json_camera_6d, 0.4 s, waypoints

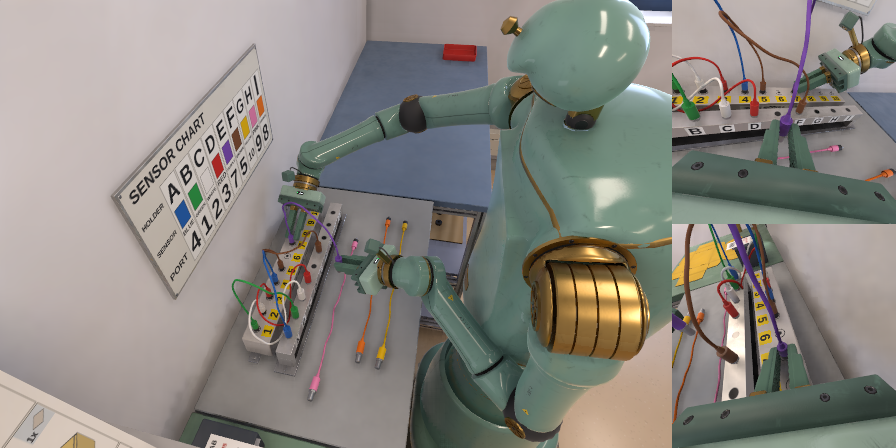R -111 28 1032, -24 96 -11, -94 -20 26, 12. L 16 90 913, -73 -5 68, 56 -61 56, 14. Base. Camera 836, -5 -69 -72
{"right": {"position": [-0.111, 0.028, 1.032], "rotation": [-0.226, -0.169, -0.959, -0.945, -0.202, 0.258], "gripper": 0.012}, "left": {"position": [0.016, 0.090, 0.913], "rotation": [-0.386, -0.790, -0.476, 0.560, -0.611, 0.560], "gripper": 0.014}, "base": [0.000, 0.000, 0.000]}

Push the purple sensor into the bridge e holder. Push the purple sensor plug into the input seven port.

{"right": {"position": [-0.111, 0.027, 1.030], "rotation": [-0.227, -0.167, -0.959, -0.944, -0.202, 0.259], "gripper": 0.027}, "left": {"position": [0.015, 0.090, 0.913], "rotation": [-0.386, -0.790, -0.476, 0.560, -0.611, 0.560], "gripper": 0.000}, "base": [0.000, 0.000, 0.000]}
